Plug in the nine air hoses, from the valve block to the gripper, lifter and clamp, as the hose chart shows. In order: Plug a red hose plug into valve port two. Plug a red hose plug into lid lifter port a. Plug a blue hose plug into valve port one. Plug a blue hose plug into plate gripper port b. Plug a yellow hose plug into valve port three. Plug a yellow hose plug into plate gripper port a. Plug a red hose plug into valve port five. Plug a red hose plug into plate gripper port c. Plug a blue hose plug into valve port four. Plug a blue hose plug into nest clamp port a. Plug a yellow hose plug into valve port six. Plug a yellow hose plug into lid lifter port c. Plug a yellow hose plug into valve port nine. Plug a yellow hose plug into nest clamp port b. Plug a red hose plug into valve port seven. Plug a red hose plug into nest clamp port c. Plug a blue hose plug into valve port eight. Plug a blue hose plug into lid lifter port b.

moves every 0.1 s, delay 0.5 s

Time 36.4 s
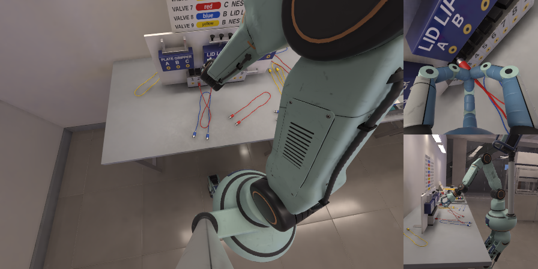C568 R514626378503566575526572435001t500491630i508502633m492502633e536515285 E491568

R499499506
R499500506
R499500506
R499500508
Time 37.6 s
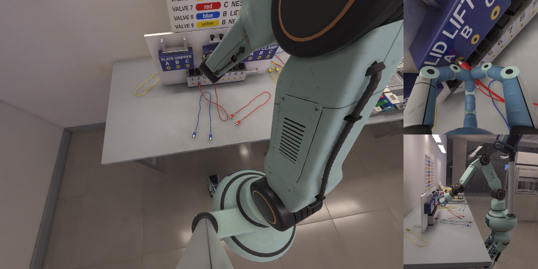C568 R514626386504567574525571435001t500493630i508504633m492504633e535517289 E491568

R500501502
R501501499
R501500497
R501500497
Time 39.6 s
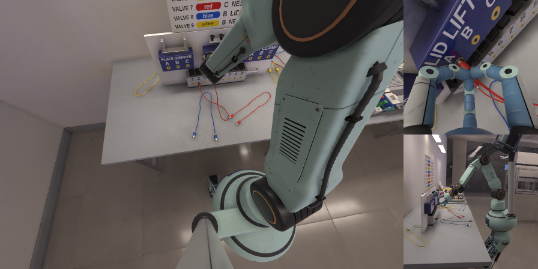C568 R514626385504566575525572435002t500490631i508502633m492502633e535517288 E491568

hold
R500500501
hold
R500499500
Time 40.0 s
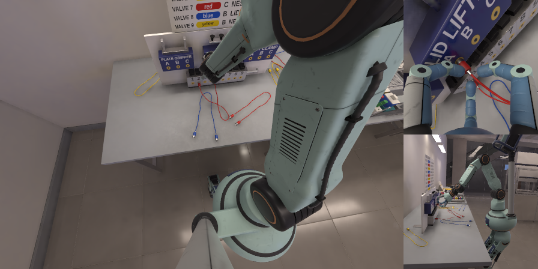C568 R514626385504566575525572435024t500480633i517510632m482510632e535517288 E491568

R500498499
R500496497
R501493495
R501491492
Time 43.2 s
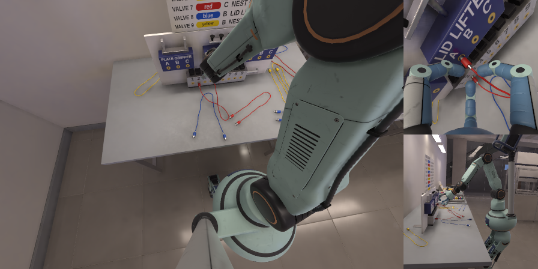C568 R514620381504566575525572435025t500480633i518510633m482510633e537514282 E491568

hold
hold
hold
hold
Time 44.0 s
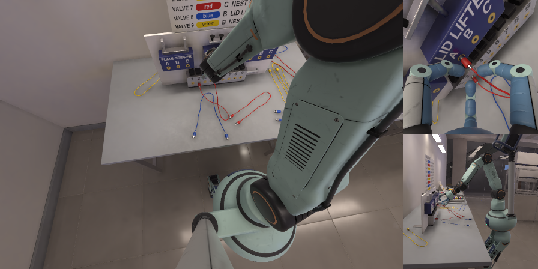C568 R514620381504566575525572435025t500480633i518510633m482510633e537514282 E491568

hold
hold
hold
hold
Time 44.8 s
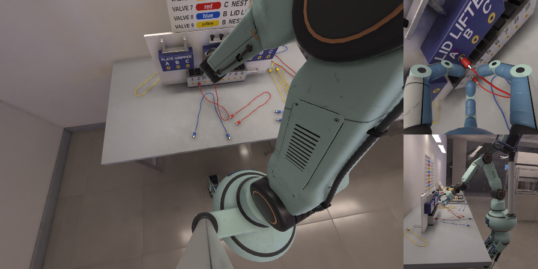C568 R514620381504566575525572435025t500480633i518510633m482510633e537514282 E491568

hold
hold
hold
hold
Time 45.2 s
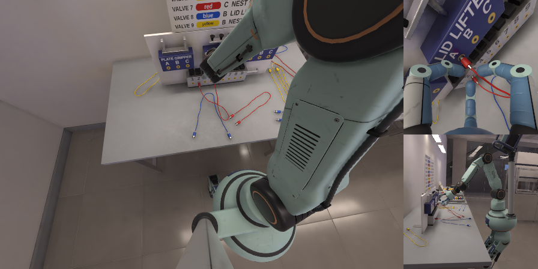C568 R514620381504566575525572435025t500480633i518510633m482510633e537514282 E491568

hold
hold
hold
hold
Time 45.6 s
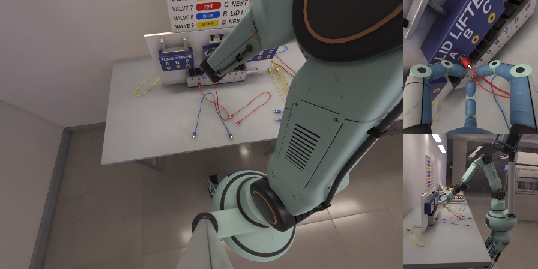C568 R514620381504566575525572435025t500480633i518510633m482510633e537514282 E491568

hold
hold
hold
hold
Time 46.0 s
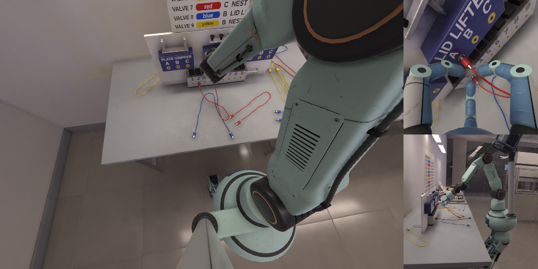C568 R514620381504566575525572435025t500480633i518510633m482510633e537514282 E491568

hold
hold
hold
hold
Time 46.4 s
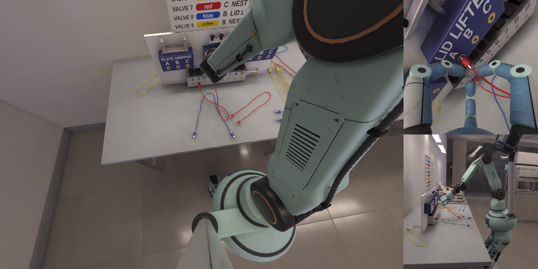C568 R514620381504566575525572435025t500480633i518510633m482510633e537514282 E491568

hold
hold
hold
hold
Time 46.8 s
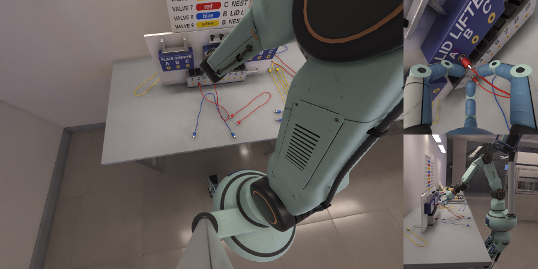C568 R514620381504566575525572435025t500480633i518510633m482510633e537514282 E491568

hold
hold
hold
hold
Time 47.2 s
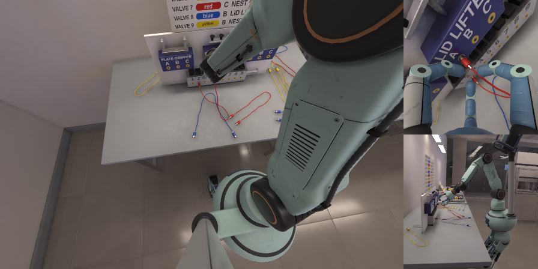C568 R514620381504566575525572435025t500480633i518510633m482510633e537514282 E491568

hold
hold
hold
hold
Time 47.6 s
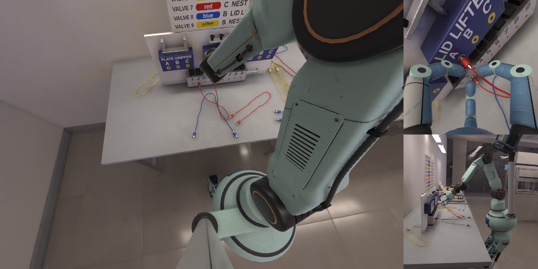C568 R514620381504566575525572435025t500480633i518510633m482510633e537514282 E491568

hold
hold
hold
R502496491
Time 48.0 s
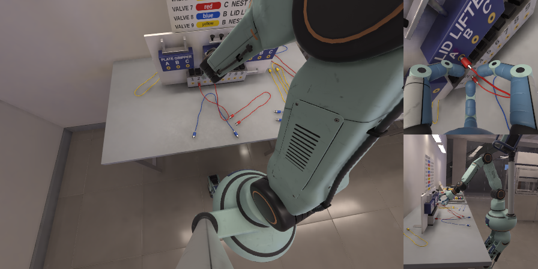C568 R514620381504566575525572435025t500480633i518510633m482510633e537514282 E491568

R503493481
R505492471
R507494464499502499500
R510501462497506496500
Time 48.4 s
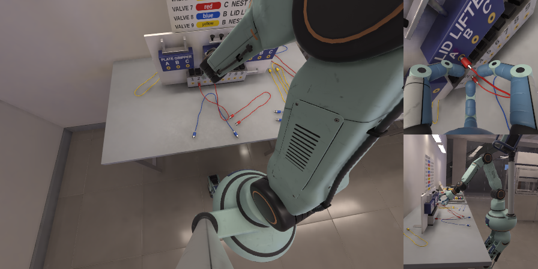C568 R514620381504566575525572435025t500480633i518510633m482510633e537514282 E491568

R512509464495510493500
R513514470493513490500
R513515477491514489500
R513516479489514490500
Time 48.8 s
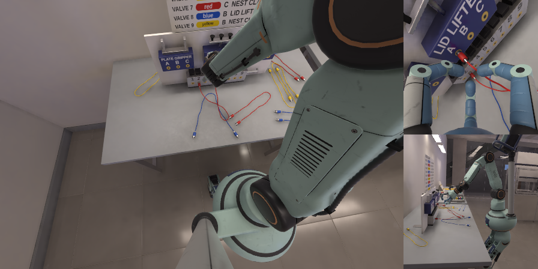C568 R516618373504566575525572435025t500480633i518510633m482510633e540511276 E491568

R512516479488515490500
R512515480486516491500
R511515481485516493500
R511514482484516494500
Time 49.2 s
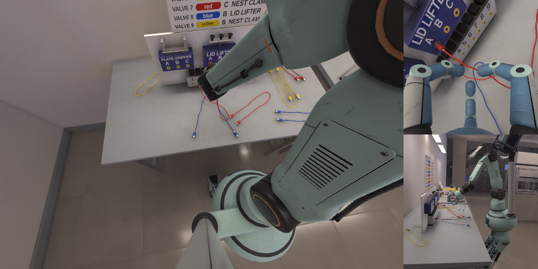C568 R521621358519570569522566428024t500480633i518510633m482510633e540509271 E491568

R510513483484517496500
R509512485484517498500
R509511486484516499500
R509511486484516501500
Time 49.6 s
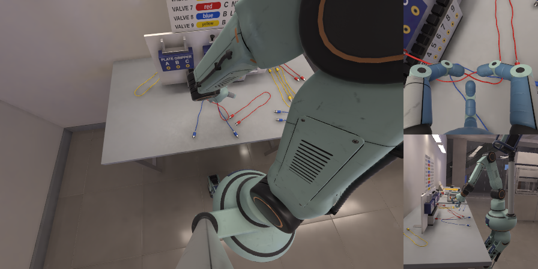C568 R527627348543576549513549414024t500480633i518510633m482510633e534511276 E491568

R509510487484517502500
R509509488484517503500
R508509489485516504500
R508509489485516506500
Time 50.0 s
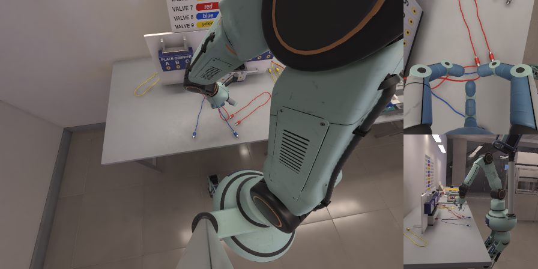C568 R532633339556581519493527404024t500480633i518510633m482510633e530516283 E491568

R508509490486516507500
R507509491488515507500
R506511491489513506500
R506515490492509505500
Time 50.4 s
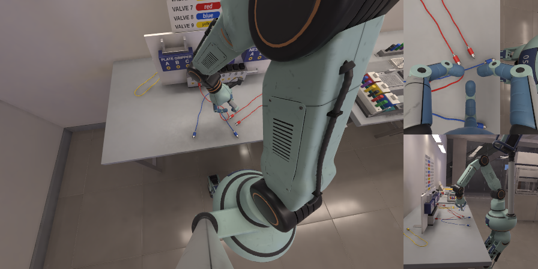C568 R535638333553583485468503405024t500480633i518510633m482510633e530521292 E491568

R506518489495506504500
R505516491497504502500
R504512494498503501500
R502506496
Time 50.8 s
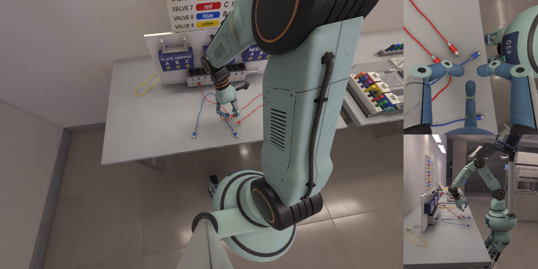C568 R538642327538582457448481417024t500480633i518510633m482510633e534526300 E491568

hold
R500500500
hold
hold
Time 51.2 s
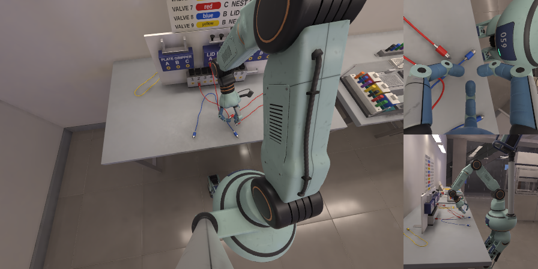C568 R540649323528579446441470425024t500480633i518510633m482510633e537530306 E491568

hold
R502509494500498500500
R505518488500497500500
R507522486500497500500
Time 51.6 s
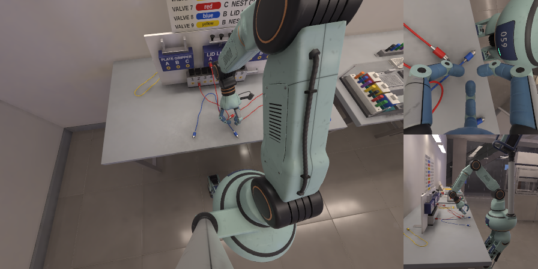C568 R541650322527579445440469426024t500480633i518510633m482510633e537531307 E491568

R507521487500498500500
R505517490
R503512494501499500500
R502508497
R501505498
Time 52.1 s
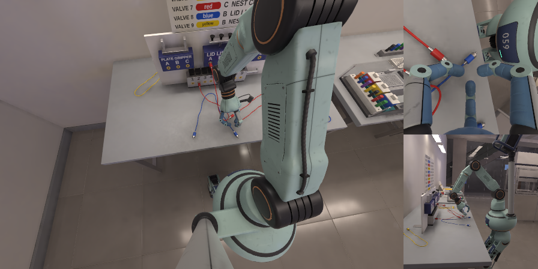C568 R542654319529579445442469425024t500480633i518510633m482510633e537532308 E491568

R500503500
hold
R499501500499500500500
hold
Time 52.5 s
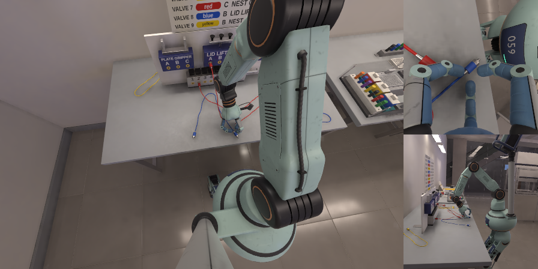C568 R544662315530579446444469423024t500480633i518510633m482510633e536535310 E491568

Rt500499500
hold
R501501500
R501502499499501500500
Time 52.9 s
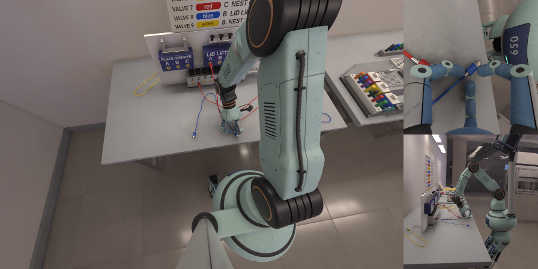C568 R544663315530579447444470423024t500481632i518510633m482510633e536536311 E491568

R500505499
R500506500
hold
R499501501t500504501i495498500m505498500
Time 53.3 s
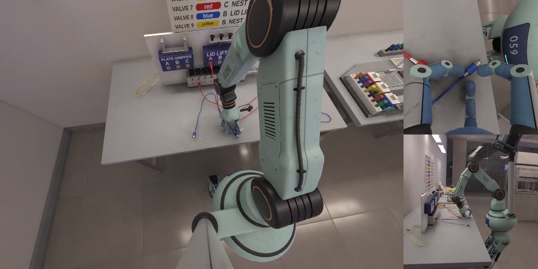C568 R544663314530579446444470423024t500480632i518510633m482510633e536536311 E491568

hold
Ri495497500m505498500
Rt500504500i495497500m505497500
Rt500504500i495497500m505497500
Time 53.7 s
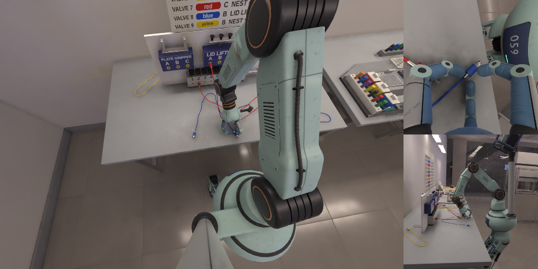C568 R545664314530579446442470424024t500481632i518510633m482510633e536537312 E491568

Rt500504500i495497500m505497500
Rt500504500i495497499m505497499
Rt500501499i498499498m502498498
R500502499t500503497i496498496m505497495
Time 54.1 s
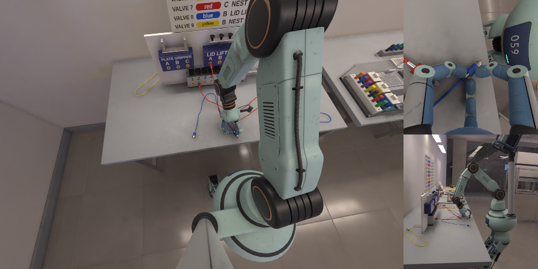C568 R544664314530579446443469424015t500485633i513508633m487508633e536537312 E491568

Rt500503496
Ri497498498
Rm505496496
Rt500504497
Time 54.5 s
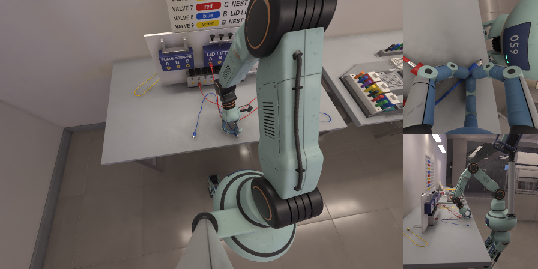C568 R544664314530578446443469424007t500488634i509505634m490506634e536537312 E491568

R500502500t500505497i497499500m506495495
Rt500506496i496498499
Rm507494494
hold
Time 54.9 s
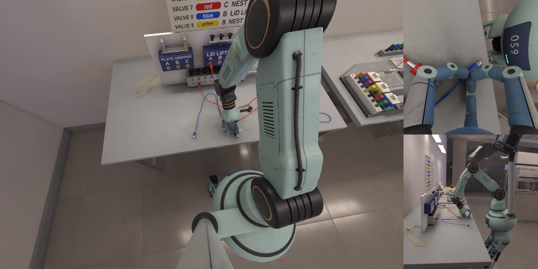C568 R544665314530578446443469424005t500488632i508504630m491506633e536537312 E491568

hold
R500496500t500508495i494497498m509492492
R500492500t500508494i493497497m510491491
R501489500t500509493m510491490
R500487500t500506497i494497496m508495495
